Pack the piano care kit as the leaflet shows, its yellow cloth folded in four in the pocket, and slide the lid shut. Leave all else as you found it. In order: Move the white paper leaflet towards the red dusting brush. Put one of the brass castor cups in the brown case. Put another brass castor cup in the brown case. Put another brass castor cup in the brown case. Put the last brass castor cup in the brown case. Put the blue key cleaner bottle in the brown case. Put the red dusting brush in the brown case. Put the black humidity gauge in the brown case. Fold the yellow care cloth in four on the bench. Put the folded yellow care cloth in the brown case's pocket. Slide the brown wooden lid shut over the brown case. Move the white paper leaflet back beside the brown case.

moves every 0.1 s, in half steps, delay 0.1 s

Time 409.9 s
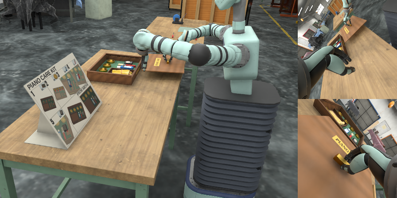C527 R539664716494600500401494511009t512528604i518549605m503550605e619620769 L499635594501600502502502400019t513476605i518445606m504445606e554591527

R492494458
R492496458
R492496458499498502500
R492494458t507536480i498475486m501484491
R490494457
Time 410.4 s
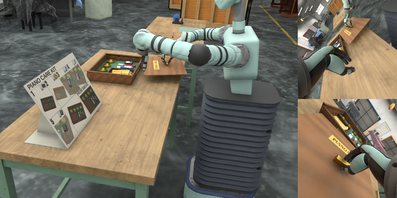C527 R536664705493600501401493509009t510528604i518549605m504551606e607628765 L499635594501600502502502400019t513476605i518445606m504445606e554591527

R489494459
R491496460500498500500t507536479m496487493
R491496460500496500500
R493494461499496502500
R494494463
